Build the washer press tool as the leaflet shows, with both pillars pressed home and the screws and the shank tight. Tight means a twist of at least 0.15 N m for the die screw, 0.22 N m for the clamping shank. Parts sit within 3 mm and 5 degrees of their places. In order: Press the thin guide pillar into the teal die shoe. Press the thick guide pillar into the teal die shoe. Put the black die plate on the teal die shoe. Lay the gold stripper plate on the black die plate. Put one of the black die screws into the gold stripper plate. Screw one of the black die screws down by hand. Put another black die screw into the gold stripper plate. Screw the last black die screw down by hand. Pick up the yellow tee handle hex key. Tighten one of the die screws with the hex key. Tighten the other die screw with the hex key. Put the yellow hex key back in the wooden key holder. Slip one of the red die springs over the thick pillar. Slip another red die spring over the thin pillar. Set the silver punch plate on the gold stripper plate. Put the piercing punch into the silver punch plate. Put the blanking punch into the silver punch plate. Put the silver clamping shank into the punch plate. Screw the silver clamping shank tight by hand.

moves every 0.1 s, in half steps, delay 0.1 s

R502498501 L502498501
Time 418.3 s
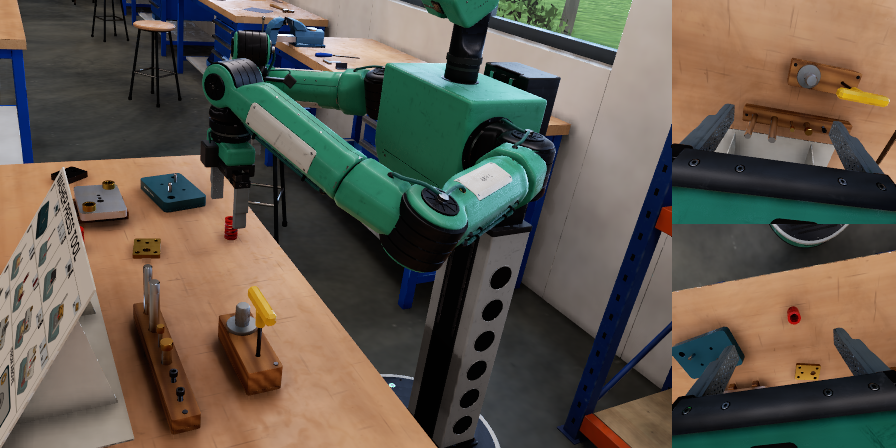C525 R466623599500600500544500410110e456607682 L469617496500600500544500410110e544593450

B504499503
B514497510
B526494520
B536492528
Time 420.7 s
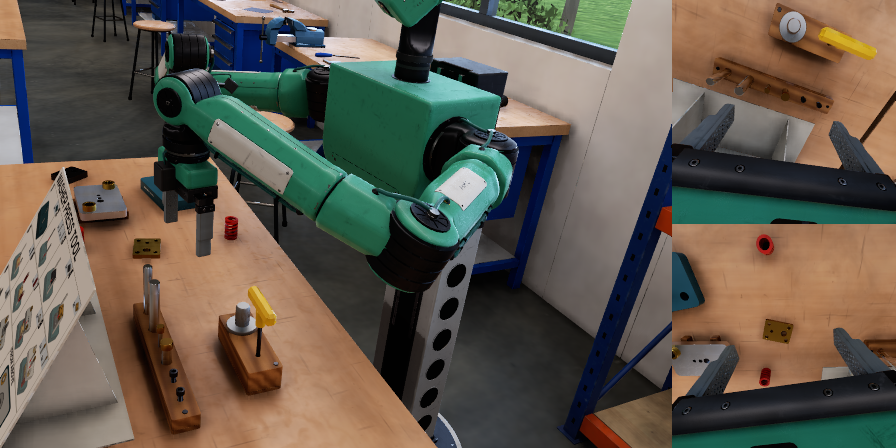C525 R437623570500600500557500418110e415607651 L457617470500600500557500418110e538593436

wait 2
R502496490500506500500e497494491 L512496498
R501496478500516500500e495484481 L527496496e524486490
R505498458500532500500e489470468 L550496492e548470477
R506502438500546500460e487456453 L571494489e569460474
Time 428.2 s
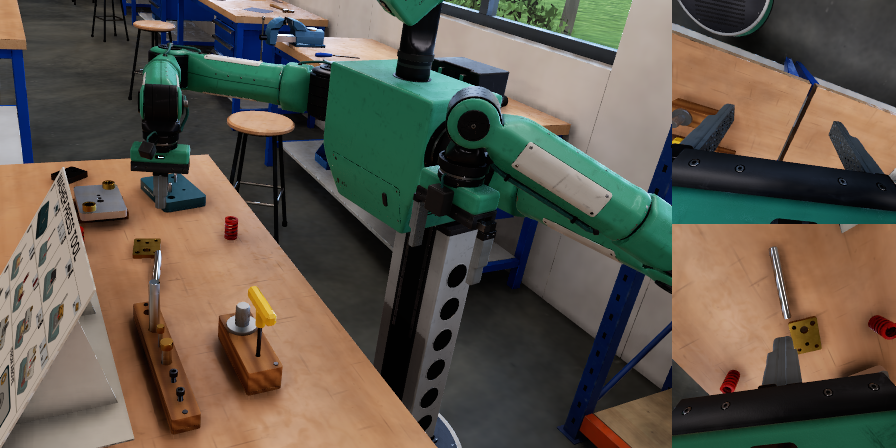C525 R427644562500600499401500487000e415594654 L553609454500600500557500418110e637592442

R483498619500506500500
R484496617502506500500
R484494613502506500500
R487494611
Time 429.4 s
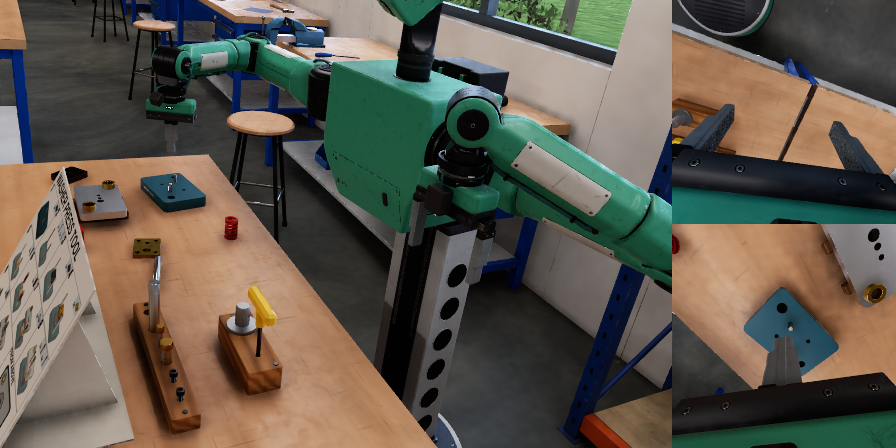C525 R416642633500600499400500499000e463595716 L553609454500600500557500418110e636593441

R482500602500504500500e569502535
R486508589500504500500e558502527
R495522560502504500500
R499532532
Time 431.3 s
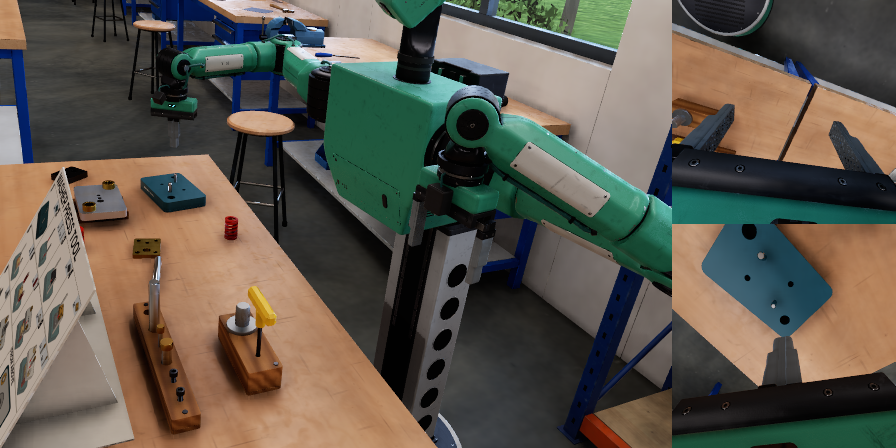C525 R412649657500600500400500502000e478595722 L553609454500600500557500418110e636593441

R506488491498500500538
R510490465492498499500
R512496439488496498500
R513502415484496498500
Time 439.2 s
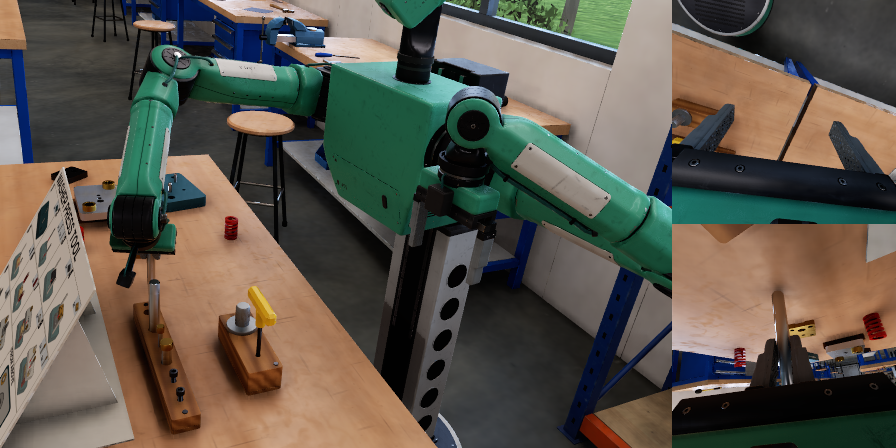C525 R428661529493571570401500490015e428582575 L553609454500600500557500418110e637593441

hold
hold
hold
R501500504500500500516
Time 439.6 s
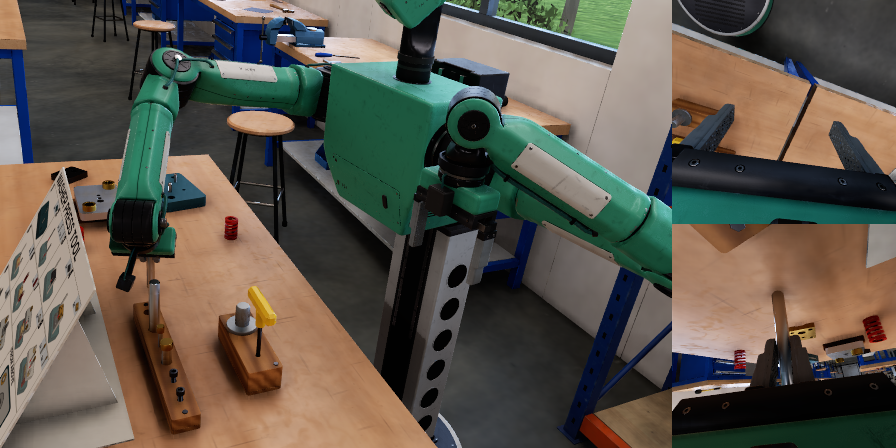C525 R428662529493571570401500490017e428582575 L553609454500600500557500418110e637593441

hold
hold
hold
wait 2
R500490502
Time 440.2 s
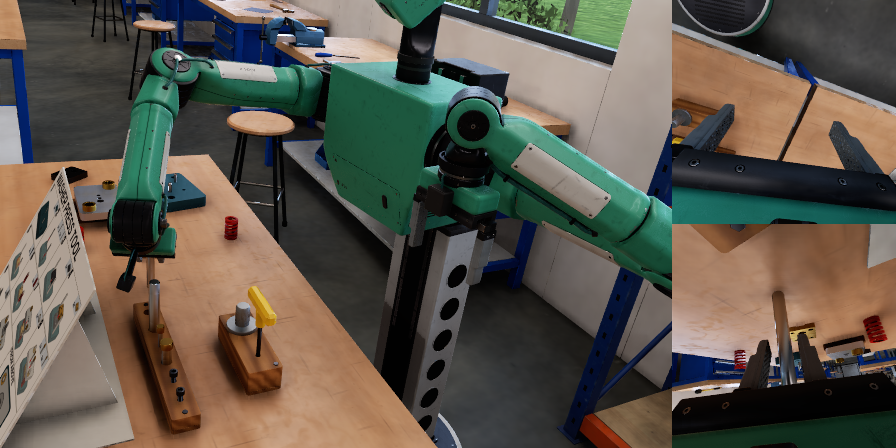C525 R429662529493571570401500490031e428583575 L553609454500600500557500418110e637593441

R499478504
R499462504
R499450504e506460501
R499442504e515444496
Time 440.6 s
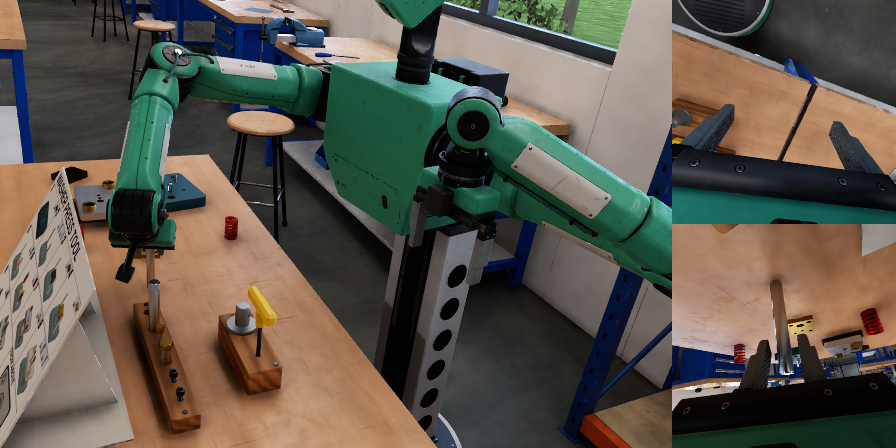C525 R428653529493571570401500490031e428577576 L553609454500600500557500418110e637592441

R501440504e512452500
R501442504498500500500
R499446504494502501505
R499462506475506502500
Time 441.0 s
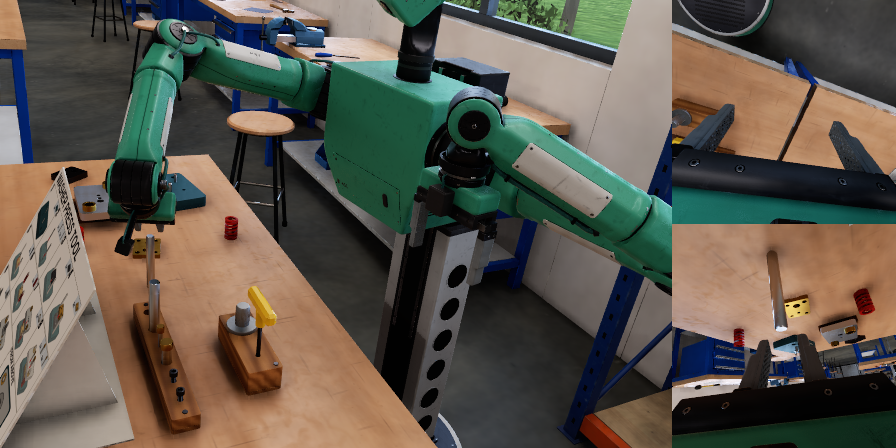C525 R428641529493574567400499491036e429567578 L553609454500600500557500418110e637592441

R501476504455508501500
R503490505445512502500
R503500505439516501500
R502506502435516500500
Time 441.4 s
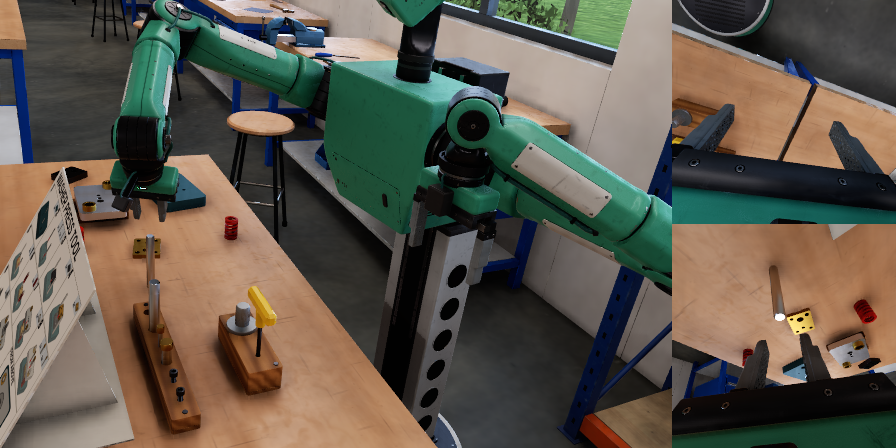C525 R429640529497595530400496502036e422561599 L553609454500600500557500418110e637592441

R500510500439516499500
R500514502454512497500e481514582
R500518502470508497500
R502518502486504498500
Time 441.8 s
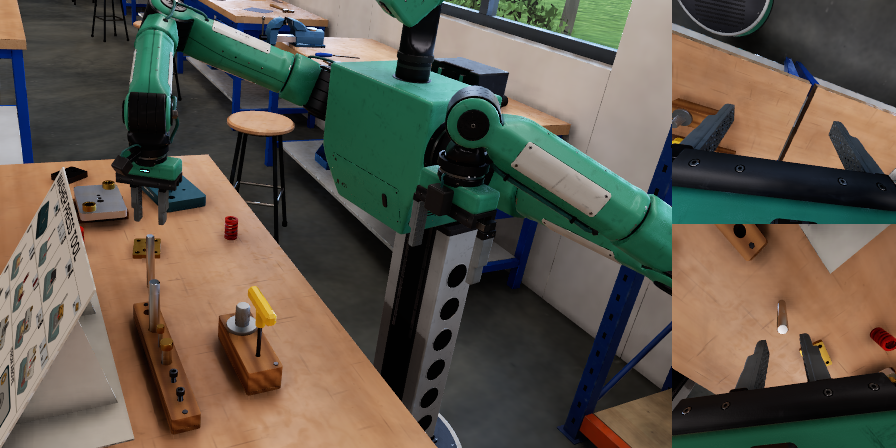C525 R428643529499600501400499510036e417563618 L553609454500600500557500418110e637592441

R502516502
hold
R501502504
R501498504
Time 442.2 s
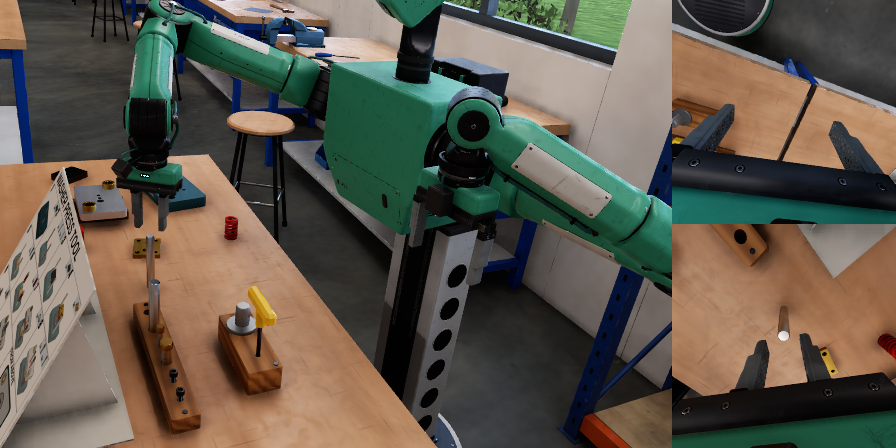C525 R429645529500600500401500510036e417565618 L553609454500600500557500418110e637592441

hold
R500500502
R498506498
R499516496
R498530498
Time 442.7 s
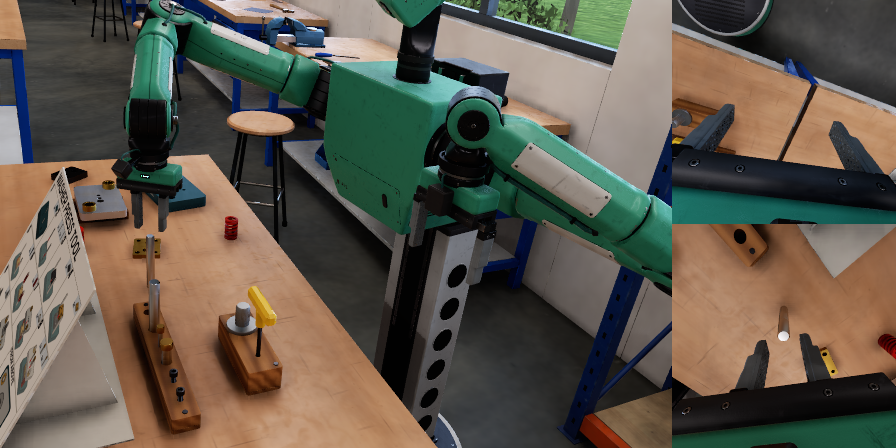C525 R428646529500600500401500510036e416566617 L553609454500600500557500418110e637592441

R500540502
R501546504
R500544502
R502532502
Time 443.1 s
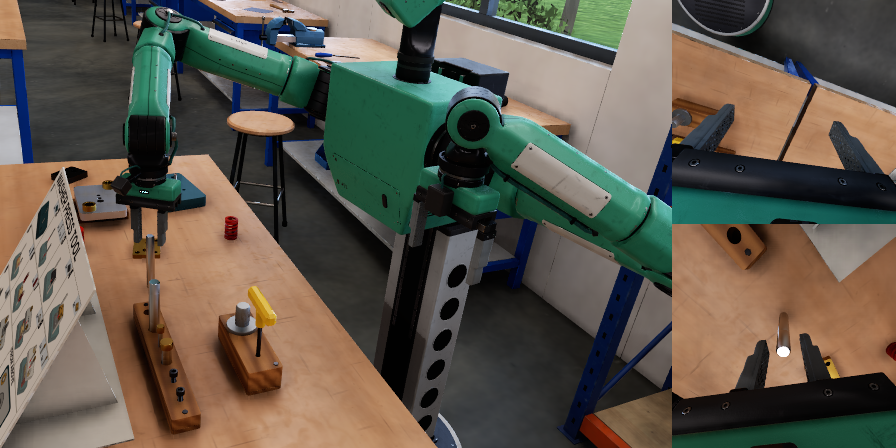C525 R428657528500600500401500510036e415571615 L553609454500600500557500418110e637592441

R504516501
R504506503
R502502502
hold
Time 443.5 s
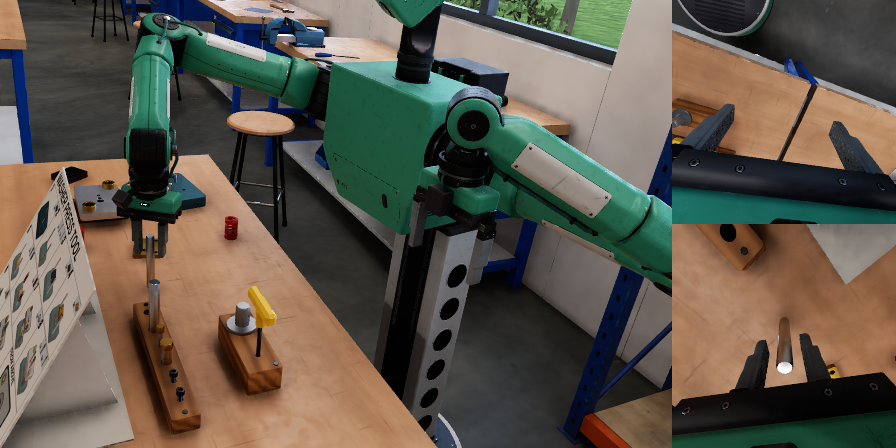C525 R429659528500600500401500510036e415572615 L553609454500600500557500418110e637592441

R500498502500500500464
hold
hold
hold
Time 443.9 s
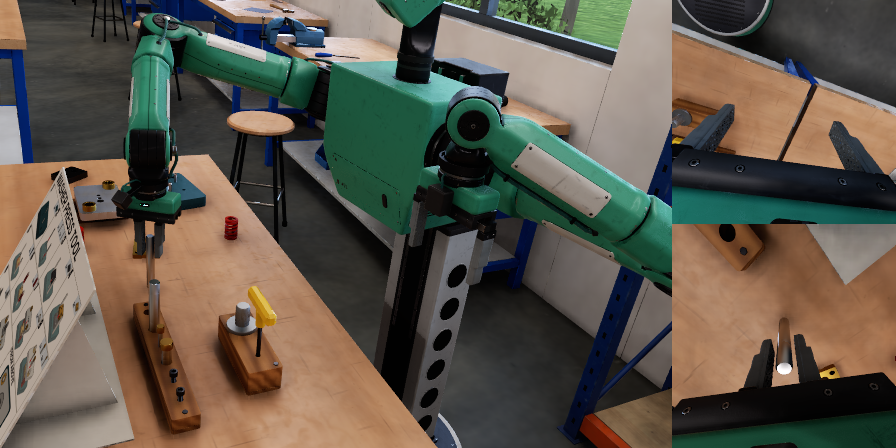C525 R428659528500600500401500510016e415572614 L553609454500600500557500418110e637592441

R502496502
R502480502
R502462502
R501458504
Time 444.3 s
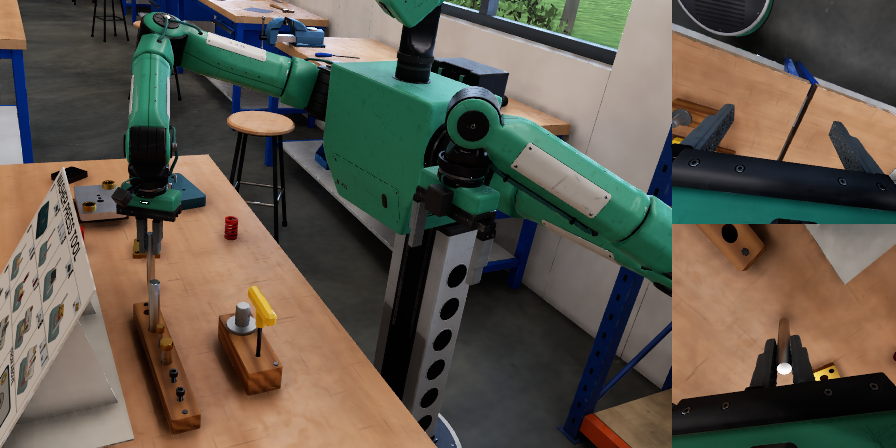C525 R429656528500600500401500510016e415571615 L553609454500600500557500418110e637592441

R501462504e505480505
R500476502e504486501
Re500496498
hold
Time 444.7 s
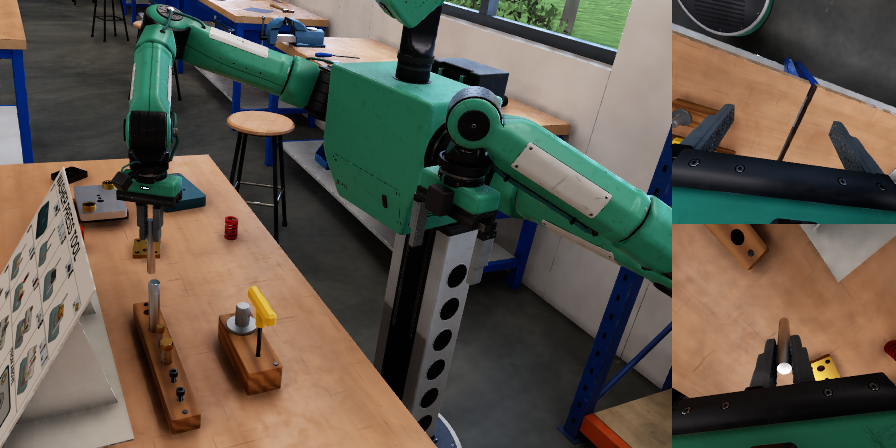C525 R429651528500600500401500510016e416568616 L553609454500600500557500418110e637592441

hold
R501498504
hold
hold
R501498504
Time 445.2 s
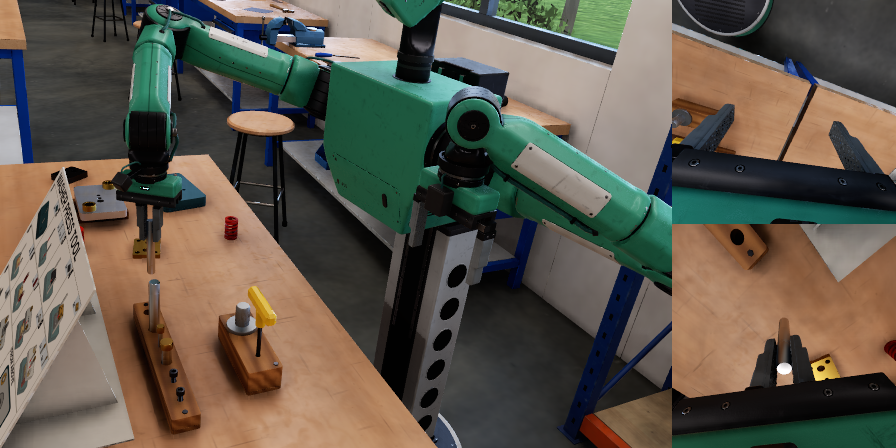C525 R429651528500600500401500510016e416568616 L553609454500600500557500418110e637592441

hold
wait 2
R498492512
R496488526
R495486548
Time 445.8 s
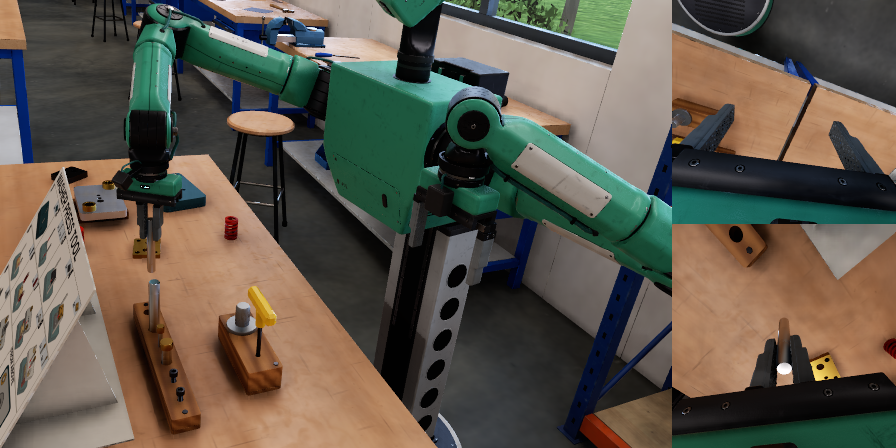C525 R428650530500600500401500510016e416567619 L553609453500600500557500418110e637592441

R493484570498502500500
R490484588
R490484600500502500500e507494594
R490486606e512498601
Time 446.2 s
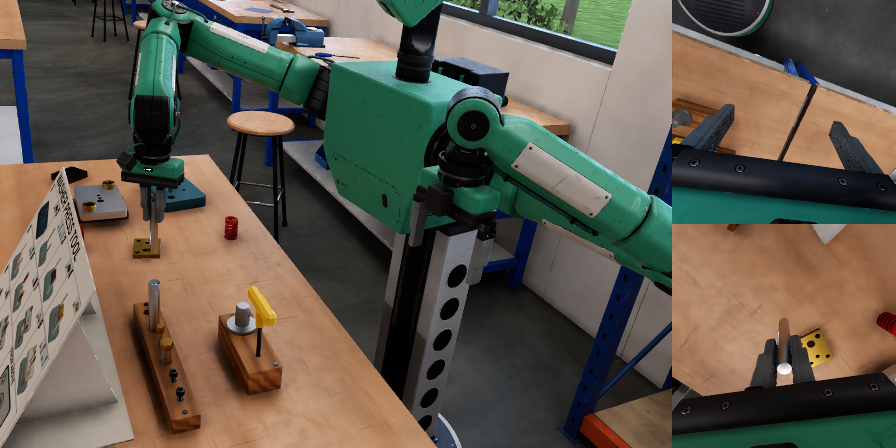C525 R426647548500600499401500512016e416566638 L553609454500600500557500418110e637592441

R489486608502502500500e517508608
R489488612e523514613
R488490614500502498500e530520616
R488492614500504500500e539526615
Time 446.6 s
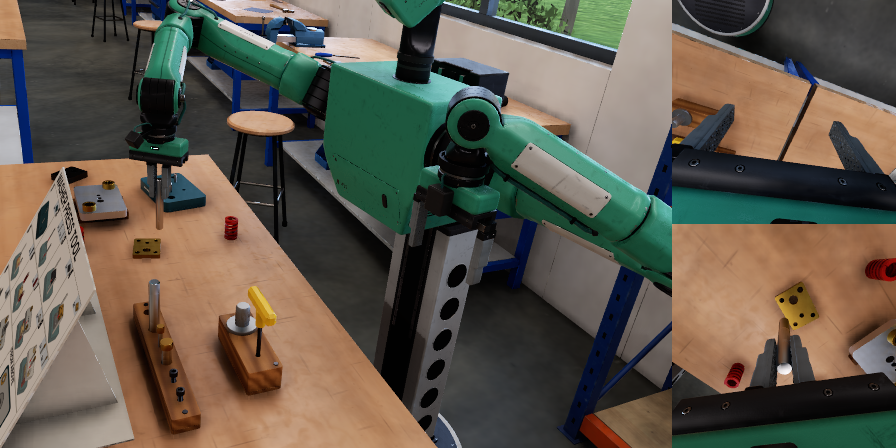C525 R423645572500600499401500513016e421569663 L553609454500600500557500418110e637592441

R490492614e547536613
R491490612502502500500e552542607
R489488612e561548605
R486488613502502498500
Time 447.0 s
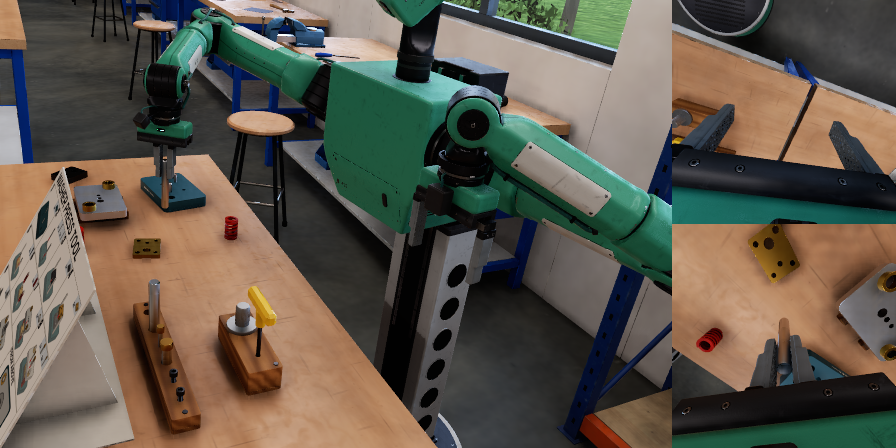C525 R420643600500600499401500515016e433578689 L553609454500600500557500418110e637592441

R484490615
R484490613502502500500
R487492611502504500500
R487490609
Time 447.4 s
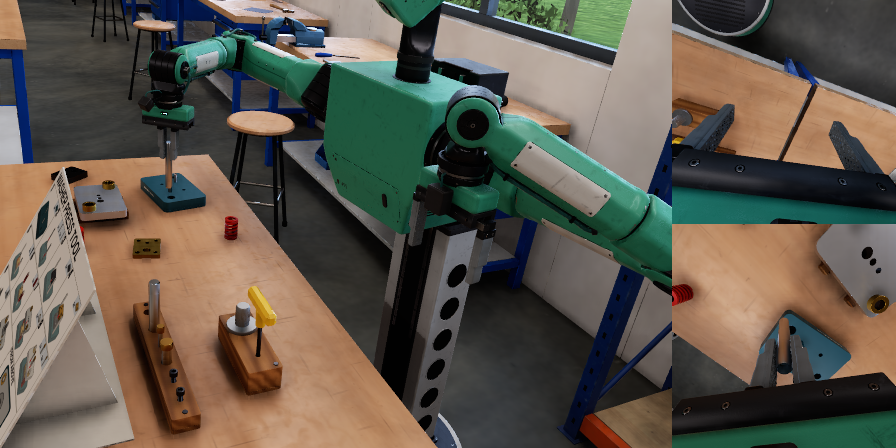C525 R417642621500600499401500517016e451595708 L553609454500600500557500418110e637592441

R485488607500502500500
R488492603
R488498601502502500500
R489506595e563530526
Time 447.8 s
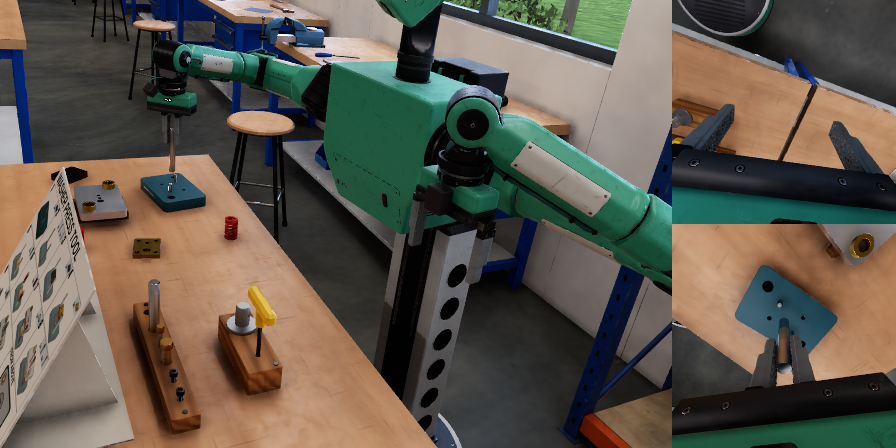C525 R414641644500600499402500518016e467609717 L553609454500600500557500418110e637592441

R493514582502502500500e557508523
R495526558e544492519
R497534534
R498530516
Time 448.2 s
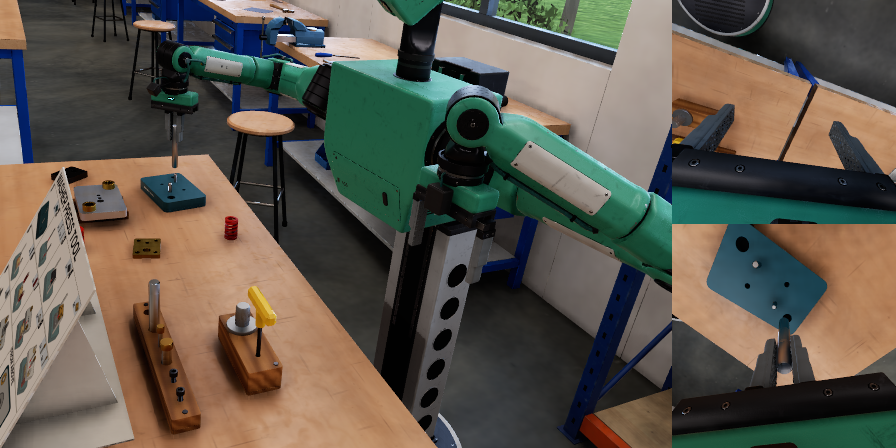C525 R412648657500600500402500519016e477609721 L553609454500600500557500418110e637592441

R499518504
R502508500
hold
hold
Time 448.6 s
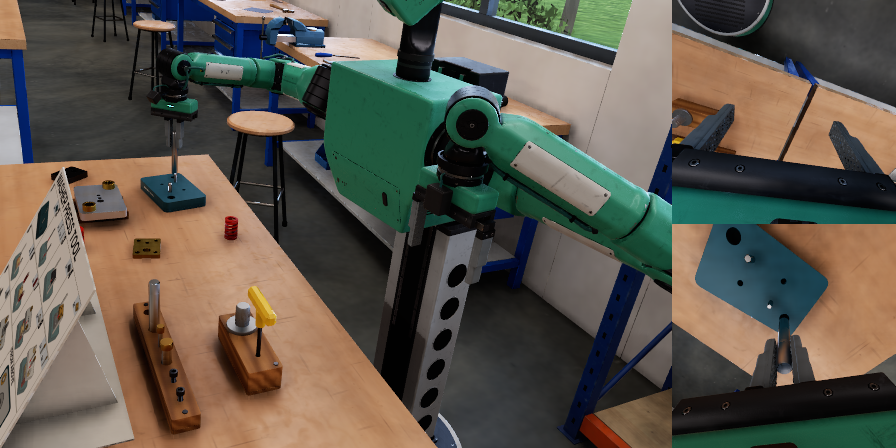C525 R412650657500600500402500519016e478609721 L553609454500600500557500418110e637592441

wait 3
R500496498
R501496496
hold
hold
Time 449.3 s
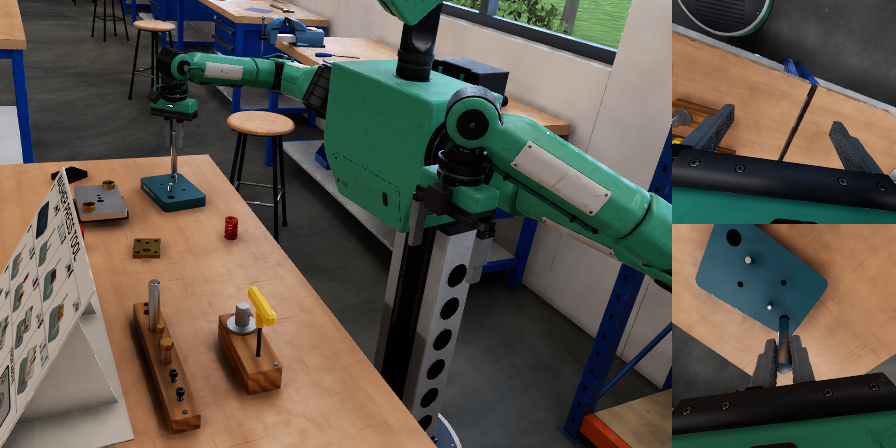C525 R412650657500600500402500519016e478609721 L553609454500600500557500418110e637592441

hold
R502504500
R502512500
R504516503
R504518501
